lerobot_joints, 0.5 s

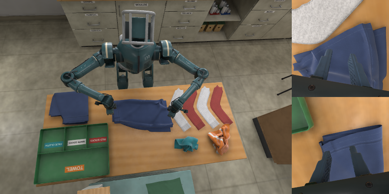R joints 95 55 -94 114 -87 89 -31, 415 -227 132, 0 0 -100, -100 0 0, 36. L joints 91 49 -95 99 -90 86 -73, 475 235 99, 0 0 -100, 84 -54 0, 32. Torso joints 353. Base. Camera 806 -107 1323, -37 12 -92, 12 99 8
{"right_j1.pos": 95.3, "right_j2.pos": 55.5, "right_j3.pos": -94.1, "right_j4.pos": 114.1, "right_j5.pos": -86.9, "right_j6.pos": 89.0, "right_j7.pos": -31.5, "right_grip.pos": 33, "left_j1.pos": 91.2, "left_j2.pos": 49.2, "left_j3.pos": -95.5, "left_j4.pos": 99.3, "left_j5.pos": -90.0, "left_j6.pos": 85.6, "left_j7.pos": -72.8, "left_grip.pos": 29, "t1.pos": 353.2, "forward.pos": 0.0, "left.pos": 0.0, "turn_left.pos": 0.0}

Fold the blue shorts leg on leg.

{"right_j1.pos": 95.3, "right_j2.pos": 55.5, "right_j3.pos": -94.1, "right_j4.pos": 114.1, "right_j5.pos": -86.9, "right_j6.pos": 89.0, "right_j7.pos": -31.5, "right_grip.pos": 33, "left_j1.pos": 87.8, "left_j2.pos": 44.3, "left_j3.pos": -95.8, "left_j4.pos": 88.5, "left_j5.pos": -91.6, "left_j6.pos": 82.4, "left_j7.pos": -59.5, "left_grip.pos": 29, "t1.pos": 353.2, "forward.pos": 0.1, "left.pos": 0.0, "turn_left.pos": 0.0}
